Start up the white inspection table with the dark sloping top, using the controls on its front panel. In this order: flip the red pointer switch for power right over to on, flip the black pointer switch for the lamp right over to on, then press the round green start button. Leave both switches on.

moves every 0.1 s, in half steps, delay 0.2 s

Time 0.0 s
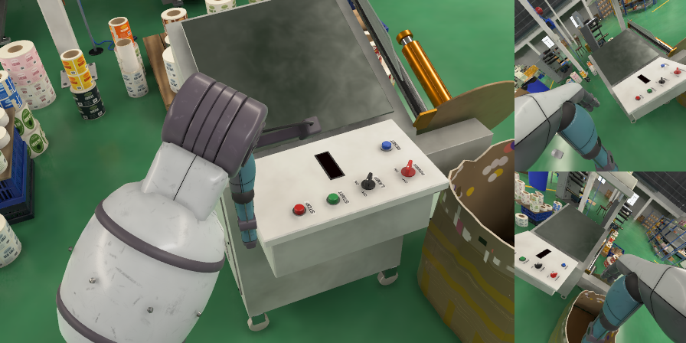C541 R623617441500600499468501595119t521486652i530630654m506630655e718632389 L477628380500600500532499405119t521514652i530370654m506370654e430648289

hold
L508502509500498500500t500497501i500503501m500504500e500492507
L524508523500494500500t500493501i500507501m500507500e501482519
L543516541500490500500t500490501i500510501m500510500e499468530
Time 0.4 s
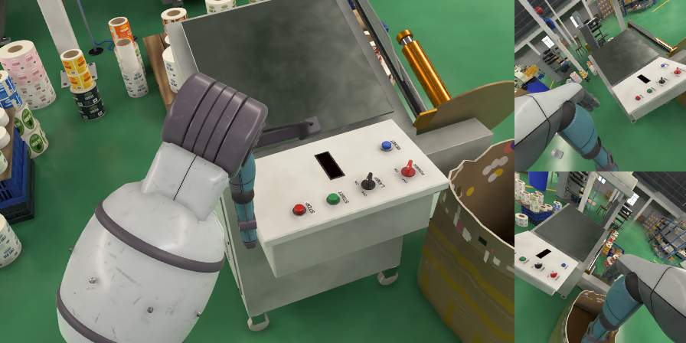C541 R622617441500600499468501595119t521486652i530630654m506630655e718632389 L477628380500600500532500405119t521513652i530370654m506370654e430648289

L557522558500486500500t500489500i500510500m500511500e502454545
L567526568500482500500t500490500i500510500m500511500e508448562
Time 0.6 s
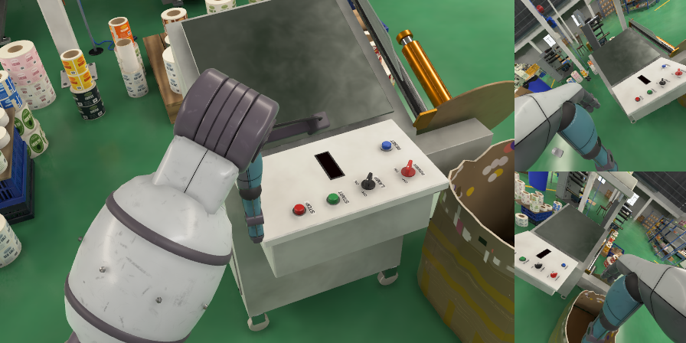C541 R622617441500600499468501595119t521486652i530630654m506630655e718632389 L480629383500600499535499406112t522508653i530376655m506375654e430646290

L574530575502482501500t500490500i500510500m500511500e515446573
L580530578503482499500t500490500i500510500m500511500e523444580
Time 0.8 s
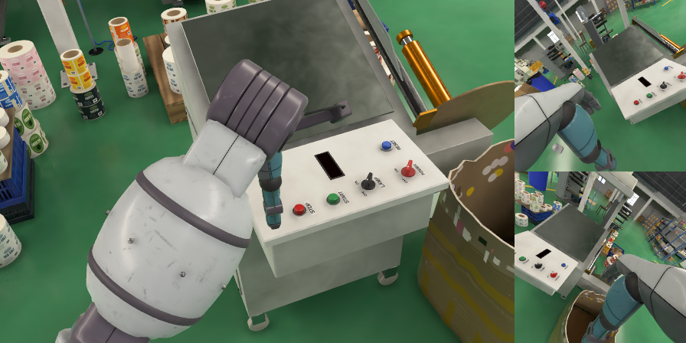C541 R622617441500600499468501595119t521486652i530630654m506630655e718632390 L486632390500600499540499408098t522501653i530383655m506382654e431641295

L579530580503480499500t500489500i500510500m500511500e528440583
L578534577503480499500t500489500i500511500m500511500e536438585
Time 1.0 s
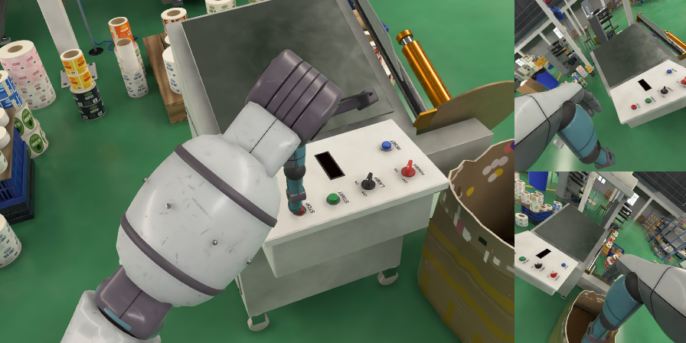C541 R622617441500600499468501595119t521486652i530630654m506630655e718632390 L494635398500600499546499411085t522495653i530390655m506389654e432636303

L577534579502480501500t500489500i500511500m500511500e538430582
L577534579503480499500t500490500i500511500m500511500e545428582
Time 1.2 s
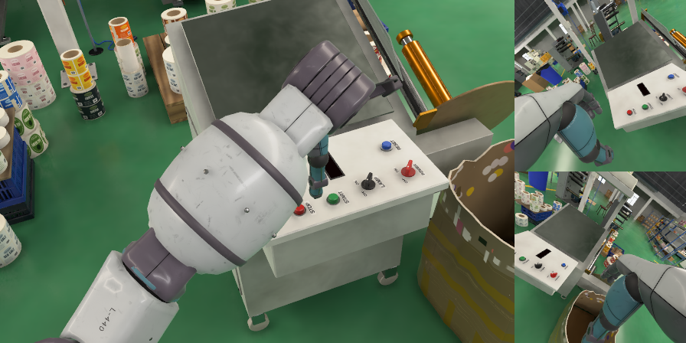C541 R622617441500600499468501595119t521486652i530630654m506630655e718632390 L503638407500600499553499415072t522489653i530396655m506396654e435629313

L578534577503480499500t500491500i500511500m500511500e555438585
L578538577503480499500t500491500i500511500m500511500e565452588
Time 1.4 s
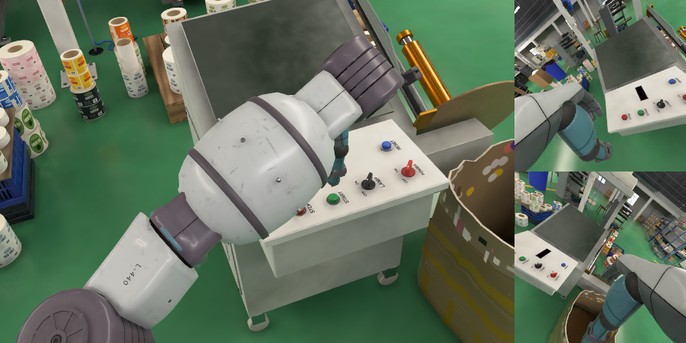C541 R622617441500600499468501595119t521486652i530630654m506630655e718632390 L511642415500600499559499419058t522482653i530403655m506403655e440622322

L577540579503480499500t500491500i500511500m500511500e574468591
L575542578502480501500t500490500i500506500m500505500e579468587
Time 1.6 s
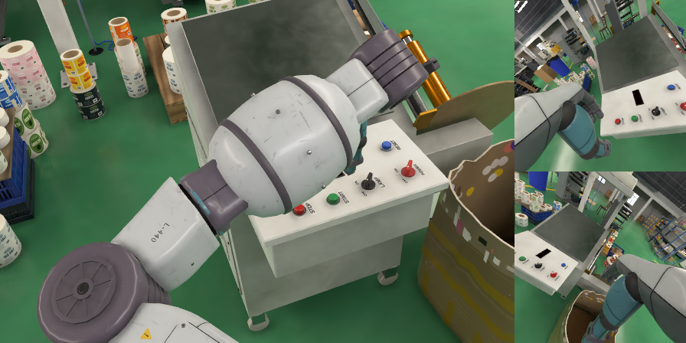C541 R623617441500600499468501595119t521486652i530630654m506630655e718632389 L519646423500600499565499424046t522477653i530410655m506410655e446615331

L576542576502480501500t500499500m500501500e582478582
L576542576503480499500t500493498i500507498m500504499e589476579
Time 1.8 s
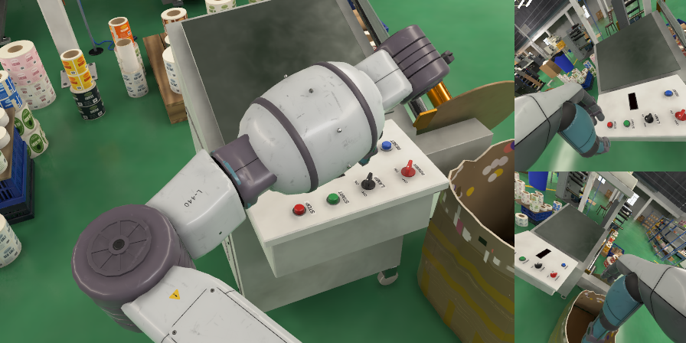C541 R622617441500600499468501595119t521486652i530630654m506630655e718632390 L527650431500600499570499429033t522471653i530417655m506417655e453611340

L577548574503480499500t500499500i500502500m500502500e594486577
L574552575503480499500t500496500e594502570
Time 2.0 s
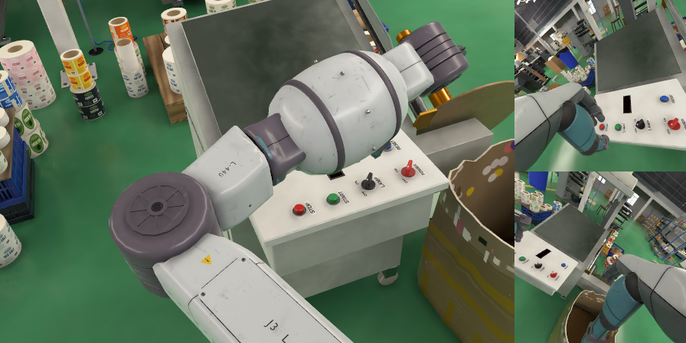C541 R623617441500600499468501595119t521486652i530630654m506630655e718632389 L535655439500600499575499434030t522469653i530418655m506417655e462608349

L573554574503482499500t501492499i500504499m500502499e597522568
L570558570502482501500t500500501i500499500m499500500e599532561
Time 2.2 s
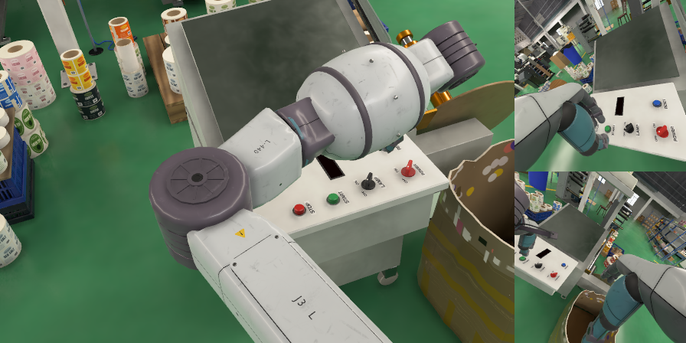C541 R623617441500600499468501595119t521486652i530630654m506630655e718632390 L543660447500600499580500440025t522466653i530421654m506420654e472607357

L569570565502480501500t500499500i500501500m500501500e602546559
L558568559503482499500t499503501i500497501m500499501e588538544
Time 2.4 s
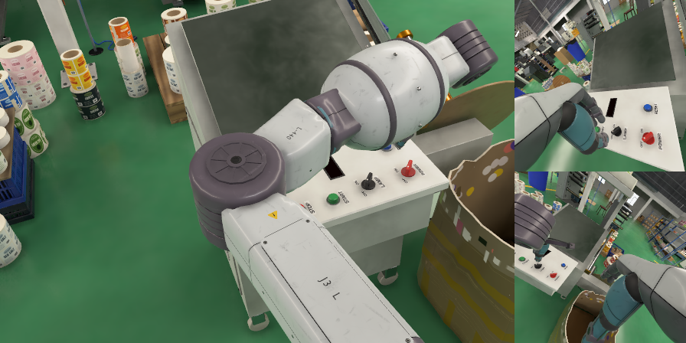C541 R623617441500600499468501595119t521486652i530630654m506630655e718632389 L550665455500600499584499446019t522462652i530423654m506421654e482608364

L546570545503488499500i500498500
L530558529
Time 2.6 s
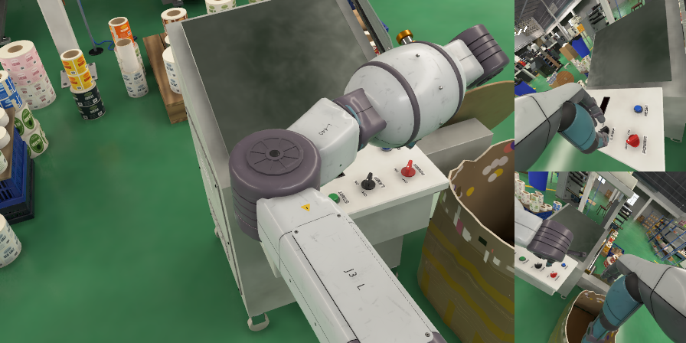C541 R623617441500600499468501595119t521486652i530630654m506630655e718632390 L557673462500600499588500452022t522463653i530422655m506420654e493612371

L517552514
L507534508
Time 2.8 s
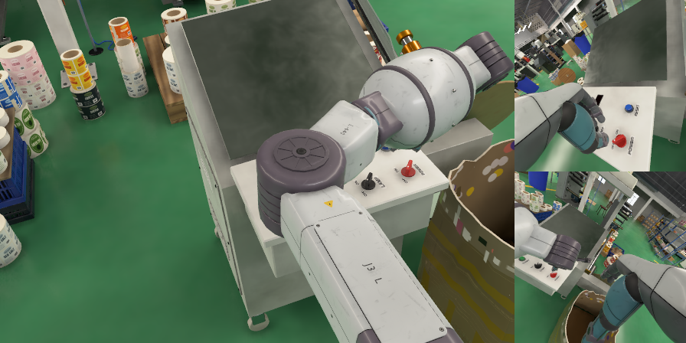C541 R623617441500600499468501595119t521486652i530630654m506630655e718632390 L561680466500600499589500455023t522464653i530420655m506420655e501616374

L503522502
L502510501
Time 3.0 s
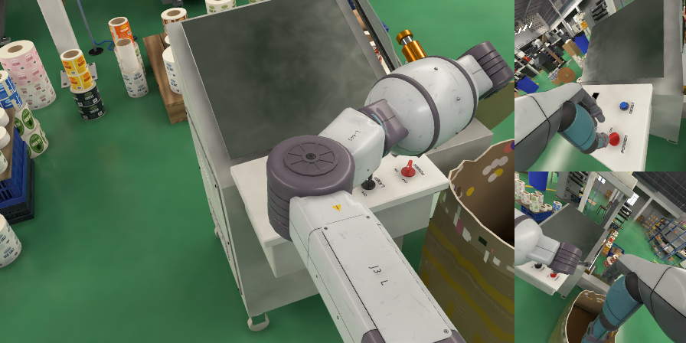C541 R623617441500600499468501595119t521486652i530630654m506630655e718632389 L562684467500600500589500455024t521464653i530420654m506420655e504620375

hold
hold
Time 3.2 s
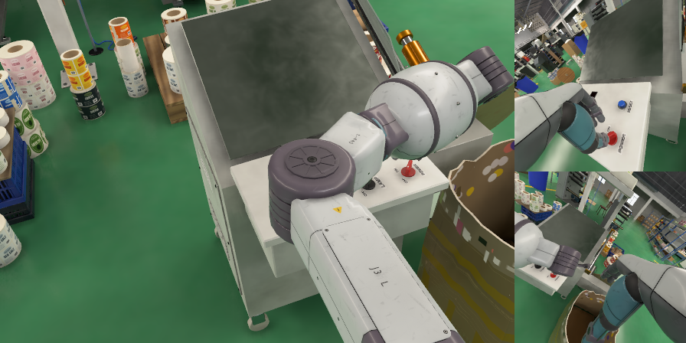C541 R623617441500600499468501595119t521486652i530630654m506630655e718632389 L562686467500600500589500455024t521464653i530420654m506420655e504621376

hold
L508520502t500497500i500501500m500503500
L514536504t500494500i500504500m500505500
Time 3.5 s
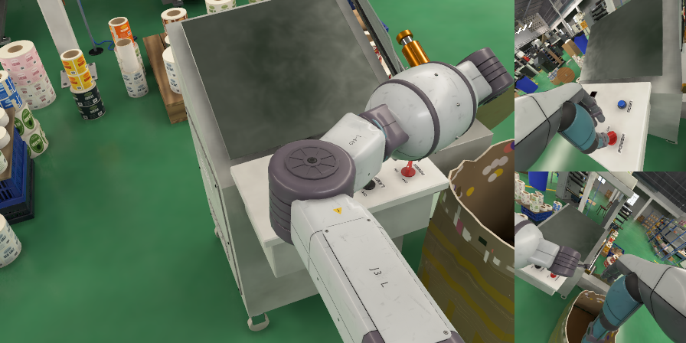C541 R623617441500600499468501595119t521486652i530630654m506630655e718632389 L562686467500600500589500455024t521464653i530420654m506420655e504622376

L512538503m500506500e515516506
L503526502t500495500i500505500m500506500e504506500
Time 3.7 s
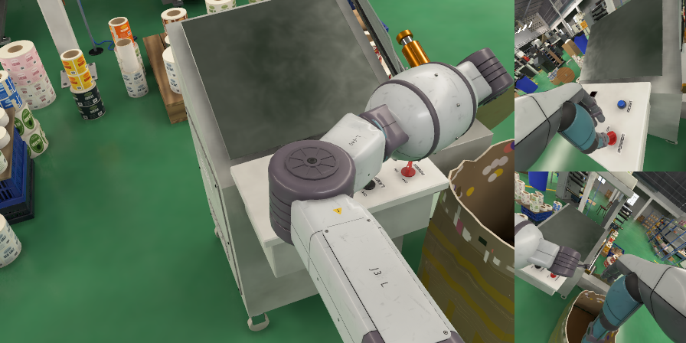C541 R622617441500600499468501595119t521486652i530630654m506630655e718632389 L563688468500600500589500455023t521464653i530420654m506420655e505622376

L497516501t500495500i500505500m500506500
L498510499500502500500t500495500i500505500m500506500
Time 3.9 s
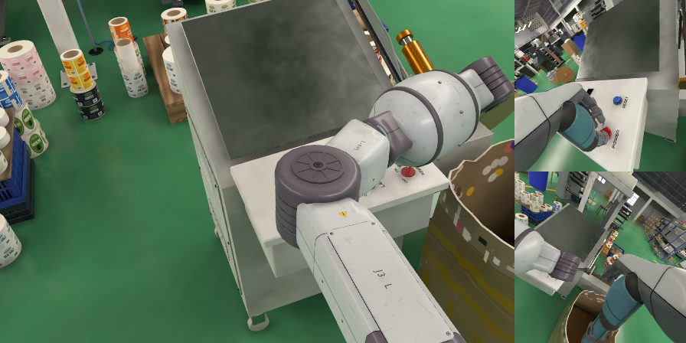C541 R623617441500600499468501595119t521486652i530630654m506630655e718632390 L565692468500600500589500455016t522460653i530423654m506424655e506625376

L501506498500514500500t500495500i500505500m500506500
L502502501500530500500t500500499i500505500m500501499
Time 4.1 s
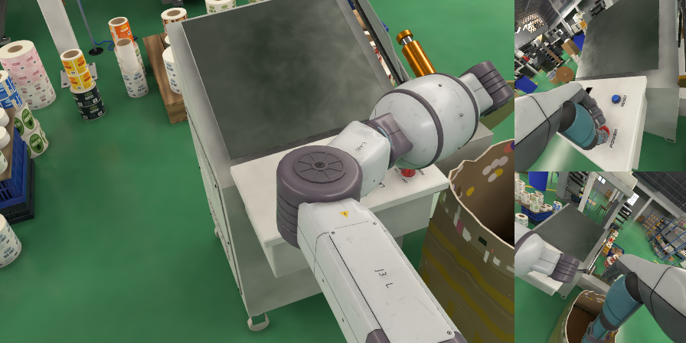C541 R623617441500600499468501595119t521486652i530630654m506630655e718632389 L564694468500600500589500455010t522457654i530425655m506428655e507625376

L500502500500556500500t500498499i500501500m500502499e445488482
L501502498500580500500t501489497i500505498m500504498
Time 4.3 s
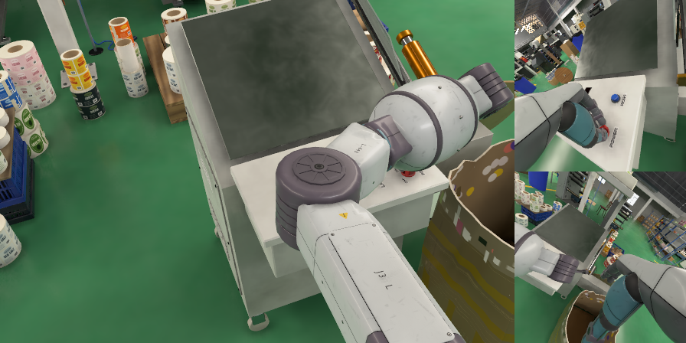C541 R623617441500600499468501595119t521486652i530630654m506630655e718632389 L564694468500600500587500452005t522455654i530428655m506430656e506625376

L502502497500598500500t502480494i500510496m500506498e407488458
L500502496498606499500t502475491i500515494m501508496
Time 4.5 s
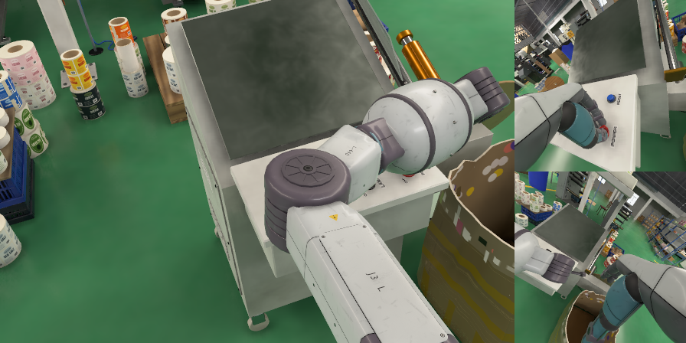C541 R623617441500600499468501595119t521486652i530630654m506630655e718632389 L565695468500600500577500436005t522456653i530429655m506431655e501624374

L499500497499602497500e416496454
L498502499499594497500i499515494m501508496e434488462
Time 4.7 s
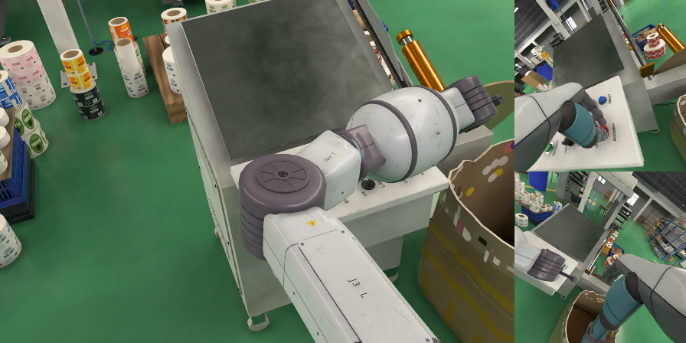C541 R623617441500600499468501595119t521486652i530630654m506630655e718632389 L565695468499600500550500414003t522454653i530429655m505432654e492623370

L498500499499586497500e452486470
L497500501499574497500
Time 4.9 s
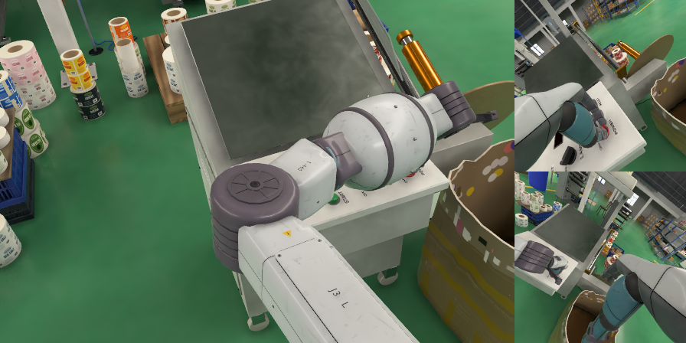C541 R623617441500600499468501595119t521486652i530630654m506630655e718632389 L565695467498600500515500401002t522453653i531430654m506432654e483622366

L496500502500566496500
L496500502500560496500e485516489
